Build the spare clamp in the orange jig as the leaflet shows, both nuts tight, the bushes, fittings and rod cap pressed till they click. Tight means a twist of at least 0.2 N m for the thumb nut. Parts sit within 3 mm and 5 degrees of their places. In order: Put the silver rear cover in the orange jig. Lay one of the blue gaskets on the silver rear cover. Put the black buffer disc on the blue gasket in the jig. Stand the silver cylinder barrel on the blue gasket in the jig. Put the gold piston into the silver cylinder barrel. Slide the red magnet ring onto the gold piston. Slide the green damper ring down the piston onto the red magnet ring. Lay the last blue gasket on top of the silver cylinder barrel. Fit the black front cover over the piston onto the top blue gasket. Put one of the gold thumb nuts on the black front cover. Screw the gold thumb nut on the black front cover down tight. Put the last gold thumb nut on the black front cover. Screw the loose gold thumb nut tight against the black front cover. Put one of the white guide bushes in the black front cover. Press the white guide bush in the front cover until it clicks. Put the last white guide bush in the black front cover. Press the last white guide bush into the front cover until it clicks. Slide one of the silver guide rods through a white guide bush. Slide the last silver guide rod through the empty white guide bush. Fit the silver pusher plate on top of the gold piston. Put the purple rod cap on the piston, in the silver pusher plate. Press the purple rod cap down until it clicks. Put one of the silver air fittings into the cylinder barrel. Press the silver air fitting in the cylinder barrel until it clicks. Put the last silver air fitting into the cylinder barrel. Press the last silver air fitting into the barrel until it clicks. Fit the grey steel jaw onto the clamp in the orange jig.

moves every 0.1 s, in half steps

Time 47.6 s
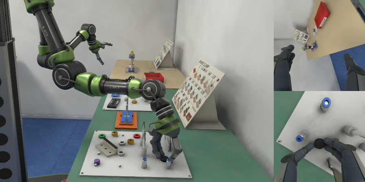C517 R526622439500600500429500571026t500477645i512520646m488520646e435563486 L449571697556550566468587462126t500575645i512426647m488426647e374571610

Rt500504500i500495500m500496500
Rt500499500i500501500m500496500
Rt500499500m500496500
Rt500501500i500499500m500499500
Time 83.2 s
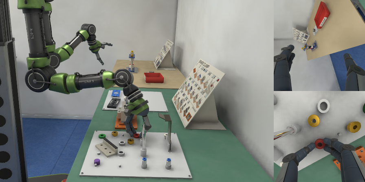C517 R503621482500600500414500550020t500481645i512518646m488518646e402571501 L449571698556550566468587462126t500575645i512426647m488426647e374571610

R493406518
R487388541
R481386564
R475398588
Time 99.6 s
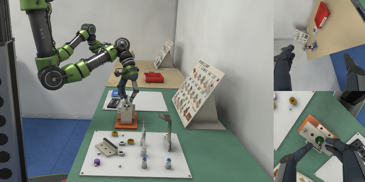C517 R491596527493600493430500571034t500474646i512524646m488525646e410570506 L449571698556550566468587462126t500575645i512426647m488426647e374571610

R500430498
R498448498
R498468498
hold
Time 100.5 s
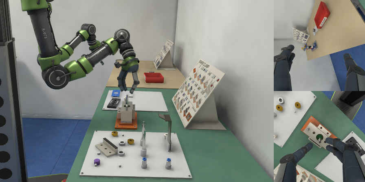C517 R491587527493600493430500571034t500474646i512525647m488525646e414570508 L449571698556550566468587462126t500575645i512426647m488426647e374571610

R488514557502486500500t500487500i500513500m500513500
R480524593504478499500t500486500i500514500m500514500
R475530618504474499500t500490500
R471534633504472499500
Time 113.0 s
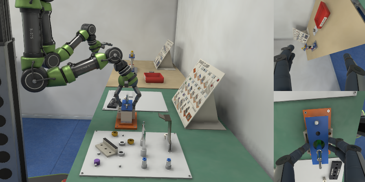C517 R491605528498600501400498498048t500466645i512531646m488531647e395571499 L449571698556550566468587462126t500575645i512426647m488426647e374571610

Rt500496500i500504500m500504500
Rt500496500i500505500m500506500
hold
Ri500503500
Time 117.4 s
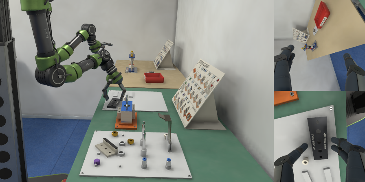C517 R472617583500600500401500513062t500460646i512539646m488539646e408570513 L449571698556550566468587462126t500575645i512426647m488426647e374571610

R500534498
R498530498
R498520498
R498510498502500500500
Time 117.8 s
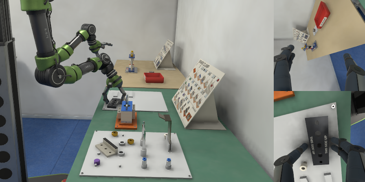C517 R472622583500600499401500513062t500460646i512539646m488539646e407570513 L449571698556550566468587462126t500575645i512426647m488426647e374571610

hold
hold
hold
Rt500505499i500495500m500495500
hold
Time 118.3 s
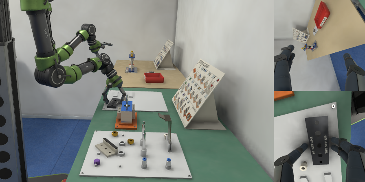C517 R472622583500600500401500513061t500460646i512539646m488539646e407570513 L449571698556550566468587462126t500575645i512426647m488426647e374571610

Rt500505500
Rt500505500i500495500m500495500
Rt500505500i500495500m500495500
Rt500505500
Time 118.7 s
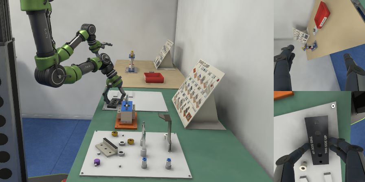C517 R472622583500600500401500513051t500466645i512534646m488534646e407570513 L449571698556550566468587462126t500575645i512426647m488426647e374571610

Rt500499500i500495500m500495500
Rt500499500
Rt500501500i500500501m500500501
Rt500512498i500494499m500494499
Rt500523494i500486497m500486497
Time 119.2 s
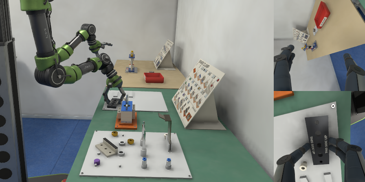C517 R472622583500600500401500513047t500468645i512532647m488532647e407570513 L449571698556550566468587462126t500575645i512426647m488426647e374571610

Rt500528490i500480494m500479494
R499490496t500525491i500479495
R499470496t500525491i500477494m500477494
R502438489
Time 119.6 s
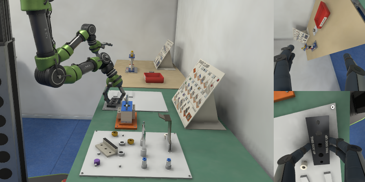C517 R472620583500600500401500513044t500471644i512532646m488532646e407570513 L449572698556550566468587462126t500575645i512426647m488426647e374571610

R506404479
R514386455500498500500
R522384431500496500500
R530396407500494500500
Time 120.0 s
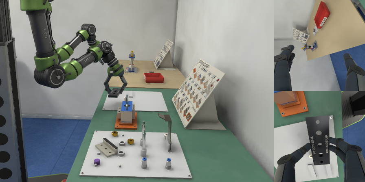C517 R475603576500600501401500511044t500471644i512532646m488532646e407570511 L449571698556550566468587462126t500575645i512426647m488426647e374571610

R534412388498492500500
R539426377498492500500
R541436370498492500500
R541442368500492500500
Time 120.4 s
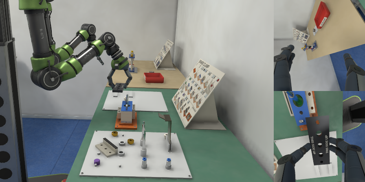C517 R481591556500600500400500507044t500471644i512532646m488532646e405571506 L449571698556550566468587462126t500575645i512426647m488426647e374571610

R543446368500492500500
R543454366500492498500
R543466366498492498500
R536490386498494498500
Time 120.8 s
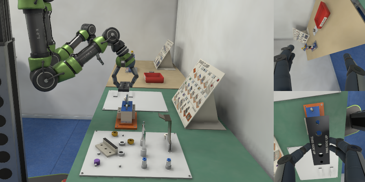C517 R487585538500600501400500503044t500471644i512532646m488532646e403571503 L449571698556550566468587462126t500575645i512426647m488426647e374571610

R524518418
R512530455
R505524481500498500500
R501512494
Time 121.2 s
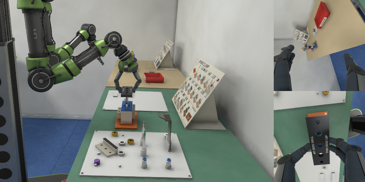C517 R491588527500600500400500501044t500471644i512532646m488532646e401571501 L449571698556550566468587462126t500575645i512426647m488426647e374571610

hold
hold
R498498498
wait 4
R500502500
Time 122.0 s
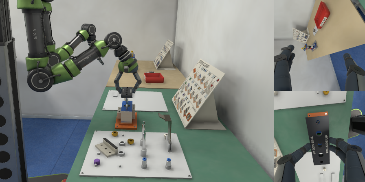C517 R491589527500600500400500501044t500471644i512532646m488532646e400571501 L449571698556550566468587462126t500575645i512426647m488426647e374571610

R502506502500500502500
R502506502501500504500
R500504502
R500508500
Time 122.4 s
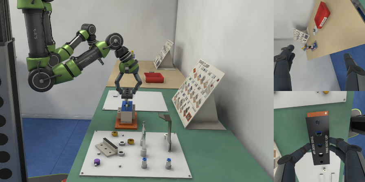C517 R491590527498600501400498501044t500471644i512532646m488532646e401571502 L449571698556550566468587462126t500575645i512426647m488426647e374571610

R498514500
R498524498
R498532498
R498534498
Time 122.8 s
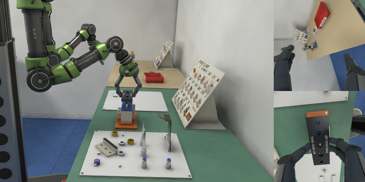C517 R491593528498600501400498501044t500471644i512532646m488532646e400571501 L449571698556550566468587462126t500575645i512426647m488426647e374571610

R498532498
R498530498
R498530498
R498536498
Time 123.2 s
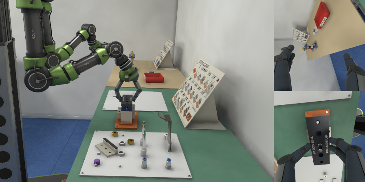C517 R491599527498600501400498501044t500471644i512532646m488532646e398571500 L449571698556550566468587462126t500575645i512426647m488426647e374571610

R498538498
R498530500
hold
hold
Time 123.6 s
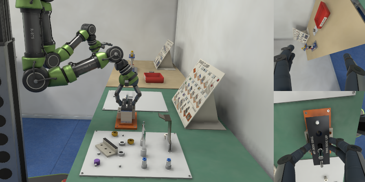C517 R491604528498600501400498501044t500471644i512532646m488532646e396571500 L449571698556550566468587462126t500575645i512426647m488426647e374571610

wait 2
Rt500513497i500488498m500488498
Rt500501500i500499500m500499500
Rt500498500i500501500m500501500
Rt500498500i500503500m500503500
Rt500497500i500504500m500504500
Rt500494500i500505500m500505500
Rt500494500i500503500m500503500
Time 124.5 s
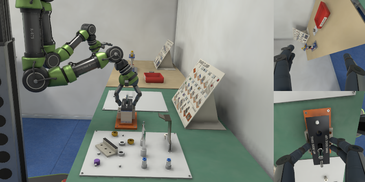C517 R491604528498600501400498501051t500467645i512535647m488535647e396571500 L449571698556550566468587462126t500575645i512426647m488426647e374571610

hold
Rt500498501
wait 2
R500498498
R500486498
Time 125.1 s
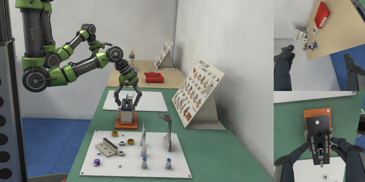C517 R491604528498600501400498501059t500462646i512538647m488537647e396571500 L449571698556550566468587462126t500575645i512426647m488426647e374571610

R498466498500500498500
R498446498
R498430498499500496500
R498428498
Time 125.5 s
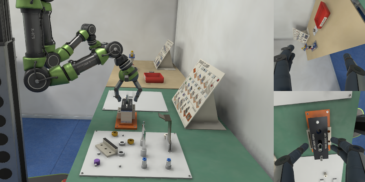C517 R491597528499600500400499501059t500462646i512538647m488537647e398571500 L449571698556550566468587462126t500575645i512426647m488426647e374571610

R498432498
R498448500
R498468500
hold
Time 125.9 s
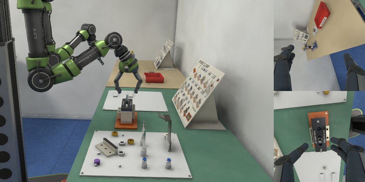C517 R491588528500600500400500501059t500462646i512538647m488537647e401571501 L449571698556550566468587462126t500575645i512426647m488426647e374571610

hold
hold
hold
R493502475500516498500t500504500i500496500m500496500
R486508448500534498500t500512500i500488500m500488500
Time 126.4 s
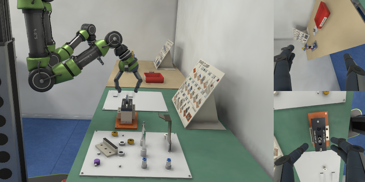C517 R491588527500600500400500502058t500462646i512537647m488537647e401571502 L449571698556550566468587462126t500575645i512426647m488426647e374571610

R476516413500556500500i500488500m500488500
R470520390500570500500t500504499i500497499m500497499
R465524376500580500500t500513497i500490498m500490498
R464526372498586500500t500505499i500497499m500497499
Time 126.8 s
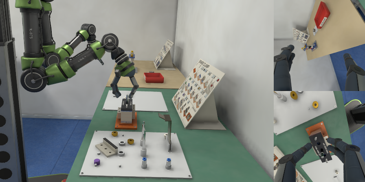C517 R488590514500600501405500531039t500472645i512528646m488528646e394571500 L449571698556550566468587462126t500575645i512426647m488426647e374571610

R465532376498588500500t500513496i500490498m500489498
R469540386498590500500t500496501i500501501m500501501
R471554399498590500500
R476566415498592500500
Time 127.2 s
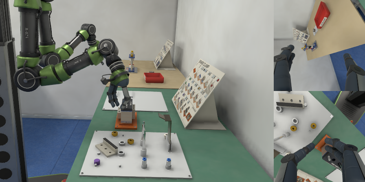C517 R482597493500600501435499576029t500477644i512523646m488523646e390570500 L449571698556550566468587462126t500575645i512426647m488426647e374571610

R482580434498590500500
R487588453498586500500
R491582471498566500500
R493568485498544500500
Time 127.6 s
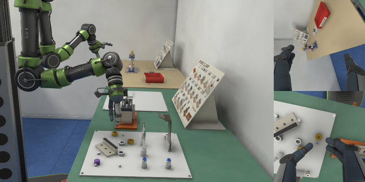C517 R480609485500600501473499596033t500474645i512525646m488525646e391570501 L449571698556550566468587462126t500575645i512426647m488426647e374571610

R495544495498524500500
hold
R498508500
hold
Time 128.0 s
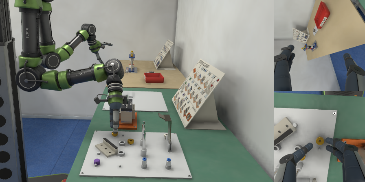C517 R480616483500600500488500599033t500474645i512525646m488525646e392571501 L449571698556550566468587462126t500575645i512426647m488426647e374571610

hold
hold
hold
R498512500
R496526501
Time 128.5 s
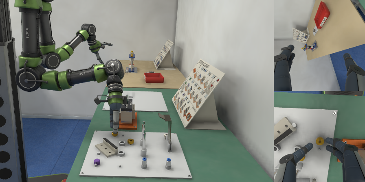C517 R480617483500600500488500599033t500474645i512525646m488525646e392571501 L449571698556550566468587462126t500575645i512426647m488426647e374571610

R496534501
R496530501
R498520500
hold
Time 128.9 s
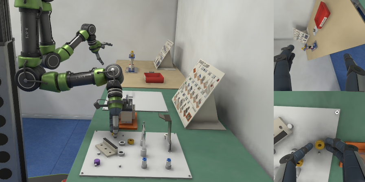C517 R479621484500600500488500599033t500474645i512525646m488525646e391570501 L449571698556550566468587462126t500575645i512426647m488426647e374571610

hold
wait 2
Rt500504500i500495500m500495500
hold
hold
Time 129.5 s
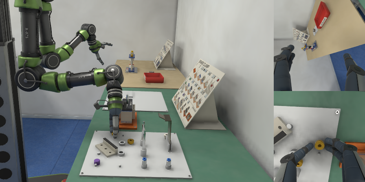C517 R479622484500600500488500599030t500476645i512523646m488523647e391570501 L449571698556550566468587462126t500575645i512426647m488426647e374571610

Rt500504500i500495500m500495500
Rt500504500i500495500m500495500
Rm500495500
Rt500504500i500495500m500495500
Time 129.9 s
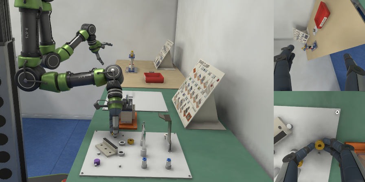C517 R479622484500600500488500599020t500480645i512517647m488517647e391570501 L449571698556550566468587462126t500575645i512426647m488426647e374571610

Rt500501500i500499500m500499500
Rt500508497i500494498m500494498
Rt500516493i500488495m500488495
Rt500521490i500484493m500484493
Rt500519491m500484493
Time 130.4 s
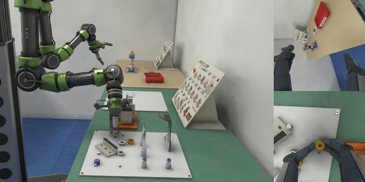C517 R479622484500600500488500599016t500483644i512516646m488516646e391570501 L449571698556550566468587462126t500575645i512426647m488426647e374571610

R498494498500496500500t500518492i500484493m500483493
R498484498500490500500
R498478498500474500500i500483493
R498482500500456500500
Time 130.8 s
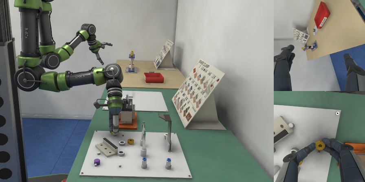C517 R479620484500600500482500598015t500483644i512516646m488516646e390570501 L449571698556550566468587462126t500575645i512426647m488426647e374571610

R500488500500448500500
R498494498500450498500
R498496498500464498500
hold
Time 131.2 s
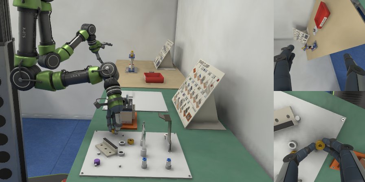C517 R479619484500600500457500590015t500483644i512516646m488516646e386570501 L449571698556550566468587462126t500575645i512426647m488426647e374571610

hold
hold
R500500500500498500500
hold
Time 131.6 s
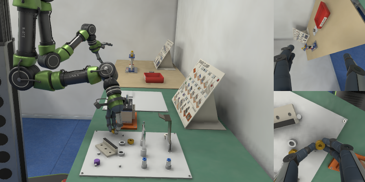C517 R479619484500600500453500589015t500483644i512516646m488516646e385570501 L449571698556550566468587462126t500575645i512426647m488426647e374571610

hold
R498498498 L498498498
R498490498e500494500 L498492498e500494500
R498478498e500480500 L498480498e500482500
R498464500e500464500 L498464498e500464500
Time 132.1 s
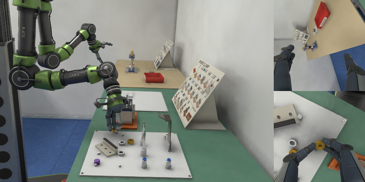C517 R479618484500600500453500588015t500483644i512516646m488516646e385569501 L449570697556550566468587462126t500575645i512426647m488426647e374570610

R498448500e500452500 L498448500e502452502
R498434500e502446500 L498434500e505446505
R498432498t500517494e502444500 L498430500e505444505
R498436498e502444500 L498434498e503444504
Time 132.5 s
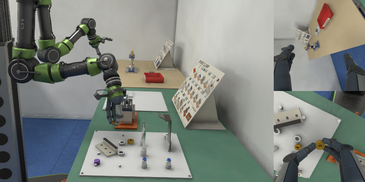C517 R479608484500600500453500588015t500483644i512516646m488516646e385561501 L449561698556550566468587462126t500575645i512426647m488426647e375562611

R498442498e502444500 L498440498e500444502
R498444500e500444500 L500444498e500444500
R498444500e500444500 L500444498e500444500
R498444500e500444500 L498446498e500444500
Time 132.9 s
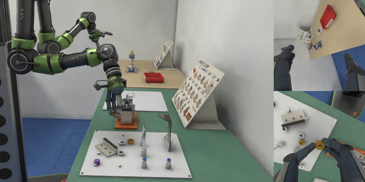C517 R479599484500600500453500588015t500483645i512515646m488515646e385552501 L449552697556550566468587462126t500575645i512426647m488426647e375553611

R500444498e502444500 L498444500e500444500
R500444498e502444500 L498444500e500444500
R500444498e502444500 L498444500e500444500
R498444498e500444500 L498444498e500444500
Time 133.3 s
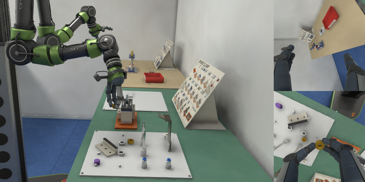C517 R479590484500600500453500588015t500483645i512515646m488515646e385543501 L449543698556550566468587462126t500575645i512426647m488426647e375544611

R498448500e500444500 L498448498e497444496
R498460500e498448500 L498460498e495448495
R498476500e500464500 L498476498e495464495
hold
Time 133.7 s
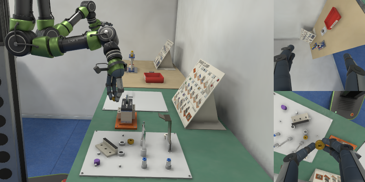C517 R480583484500600500453500588015t500483645i512515646m488515646e385534501 L449536698556550566468587462126t500575645i512426647m488426647e374535611

hold
hold
hold
B497502500
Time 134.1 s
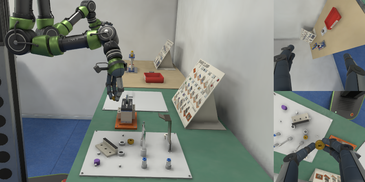C517 R480583484500600500453500588015t500483645i512515646m488515646e385534501 L449536697556550566468587462126t500575645i512426647m488426647e374535610

B488507500
B474515500
B462523500
B456527500
